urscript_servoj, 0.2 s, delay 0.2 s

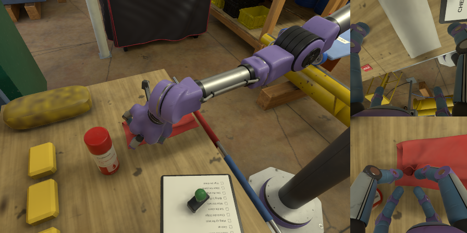R joints 65 -1 25 1 -95 -96, 838 -366 56, 18 -45 -88, -57 68 -46, 40, tips 0 -30 179, 30 0 179, 0 29 179, -30 0 179. L joints 62 -1 52 106 154 -144, 756 277 177, -2 13 -99, 24 -96 -13, 195, tips 0 110 179, 110 0 179, 0 -110 179, -110 0 179. Camera 940 45 616, -33 -57 -75, -89 46 4
servoj([1.1286, -0.0147, 0.4323, 0.0180, -1.6569, -1.6768]) # right
rq_move(203) # right
set_thumb([0.000, -0.030, 0.179]) # right
set_index([0.030, 0.000, 0.179]) # right
set_middle([0.000, 0.029, 0.179]) # right
set_ring([-0.030, 0.000, 0.179]) # right
servoj([1.0790, -0.0243, 0.9105, 1.8498, 2.6859, -2.5049]) # left
rq_move(0) # left
set_thumb([0.000, 0.110, 0.179]) # left
set_index([0.110, 0.000, 0.179]) # left
set_middle([0.000, -0.110, 0.179]) # left
set_ring([-0.110, 0.000, 0.179]) # left

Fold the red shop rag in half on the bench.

servoj([0.9858, 0.0798, 0.8087, 0.3818, -1.8734, -1.7340]) # right
set_middle([0.000, 0.030, 0.179]) # right
servoj([1.0790, -0.0249, 0.9108, 1.8482, 2.6867, -2.5055]) # left
